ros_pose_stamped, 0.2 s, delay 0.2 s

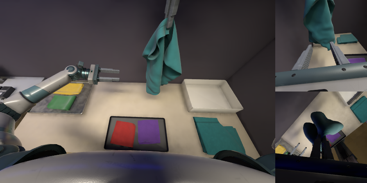R 593 -107 673, 0 0 -100, -79 -61 1, 5. L 570 147 381, 14 -97 -19, -99 -14 0, 60. Base. Camera 128 4 849, 56 2 -83, 3 -100 0
right_pose: {position: {x: 0.5927, y: -0.1074, z: 0.6726}, orientation: {x: 0.897, y: -0.442, z: -0.001, w: 0.003}}
right_gripper: {position: 0.0050}
left_pose: {position: {x: 0.5704, y: 0.1467, z: 0.3808}, orientation: {x: 0.582, y: -0.507, z: 0.480, w: 0.417}}
left_gripper: {position: 0.0600}
base: {forward: 0.0000, left: 0.0000, turn_left: 0.000}

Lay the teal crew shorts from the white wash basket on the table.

right_pose: {position: {x: 0.5940, y: -0.1042, z: 0.6616}, orientation: {x: 0.833, y: -0.553, z: 0.000, w: 0.002}}
right_gripper: {position: 0.0000}
left_pose: {position: {x: 0.5722, y: 0.1457, z: 0.4172}, orientation: {x: 0.586, y: -0.486, z: 0.500, w: 0.412}}
base: {forward: 0.0000, left: 0.0001, turn_left: 0.000}
